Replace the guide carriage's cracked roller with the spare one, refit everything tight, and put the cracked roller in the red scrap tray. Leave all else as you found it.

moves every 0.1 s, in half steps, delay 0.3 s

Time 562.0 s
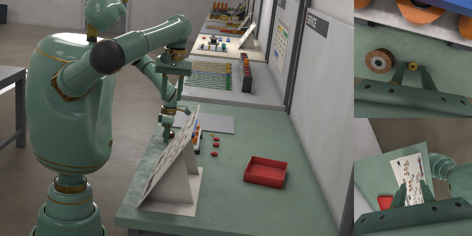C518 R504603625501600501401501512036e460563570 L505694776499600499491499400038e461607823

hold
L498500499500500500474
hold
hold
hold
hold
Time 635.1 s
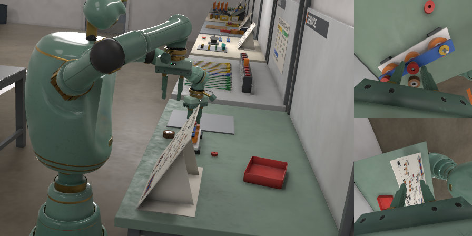C518 R504603625501600501401501512036e460562569 L534671777499600500428499431039e475602817

L500500500500384500500e503488499
L500498500500384500500
L500498500500382500500
L498498499500382500500
L498500499502382501500
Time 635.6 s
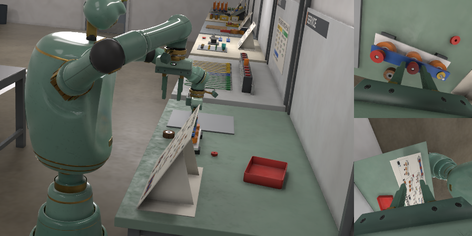C518 R504603625501600501401501512036e460562569 L534671777500600499527499404039e476600816

L500500500502384501500
L500498500500384500500e503486499
L500498500500382500500
L498498499502384501500
L498498499502384501500
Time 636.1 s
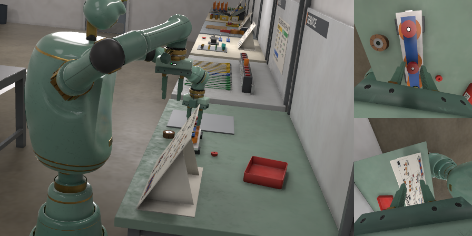C518 R504603625501600501401501512036e460562569 L534671777500600500598500481039e476598816

L500500500500384500500
L500500500500382500500
L500500500500382500500e506486496
L500500500500384500500
L500498500500384500500
